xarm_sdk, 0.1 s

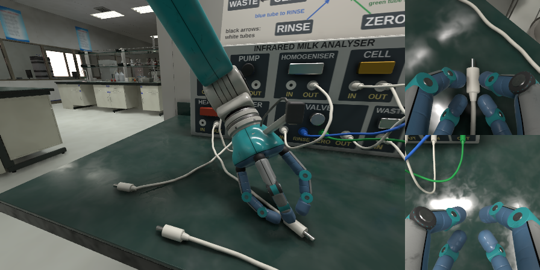R 449 -368 227, 57 0 -82, -57 -71 -40, 22, tips 0 -18 123, 18 0 123, 0 18 123, -18 0 123. L 381 -19 19, -48 -52 -71, -86 11 50, 21, tips 0 18 123, 18 0 123, 0 -17 123, -17 0 123. Base. Head 19 19. Camera 166 30 195, 89 31 -33, 32 -95 0
right.set_servo_cartesian([448.5, -368.4, 227.5, -153.8, -24.0, -50.2])
right.set_gripper_position(149)
right.move_thumb(0.0, -17.8, 123.1)
right.move_index(18.0, 0.0, 122.8)
right.move_middle(0.0, 17.8, 123.0)
right.move_ring(-17.9, 0.0, 123.1)
left.set_servo_cartesian([381.0, -19.2, 19.2, 145.0, -29.9, -78.0])
left.set_gripper_position(142)
left.move_thumb(0.0, 17.8, 123.1)
left.move_index(17.7, 0.0, 123.1)
left.move_middle(0.0, -16.6, 123.1)
left.move_ring(-16.9, 0.0, 123.0)
base.move(0.0, 0.0, 0.0)
head.move(19.0, 18.9)

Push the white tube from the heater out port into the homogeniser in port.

right.set_servo_cartesian([448.6, -368.4, 227.6, -153.8, -24.1, -50.2])
right.set_gripper_position(152)
right.move_index(18.1, 0.0, 122.8)
right.move_middle(0.0, 17.7, 123.0)
right.move_ring(-17.6, 0.0, 123.0)
left.set_servo_cartesian([380.7, -19.8, 18.7, 144.9, -29.9, -78.0])
left.set_gripper_position(154)
left.move_thumb(0.0, 17.9, 122.7)
left.move_index(17.8, 0.0, 123.1)
left.move_middle(0.0, -19.0, 123.5)
left.move_ring(-18.7, 0.0, 123.9)
